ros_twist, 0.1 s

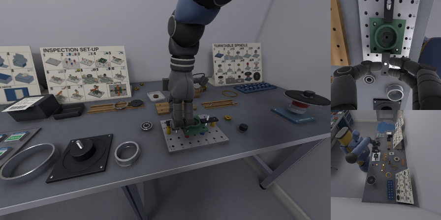R 434 -59 67, 0 4 -100, -99 -16 0, 12, tips 0 -19 159, 15 16 160, -15 16 161. Base. Head -3 34. Camera 142 -8 316, 83 -4 -56, -5 -100 0

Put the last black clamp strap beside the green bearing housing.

twist: {linear: {x: 0.001, y: 0.000, z: -0.019}, angular: {x: 0.00, y: 0.00, z: 0.00}}
gripper: {position: 0.000}
thumb: {thumb_x: 0.000, thumb_y: 0.000, thumb_z: 0.000}
index: {index_x: 0.000, index_y: 0.000, index_z: 0.000}
middle: {middle_x: 0.000, middle_y: 0.000, middle_z: 0.000}
cmd_vel: {linear: {x: 0.000, y: 0.000}, angular: {z: 0.00}}
head: {pan: 0.00, tilt: 0.00}
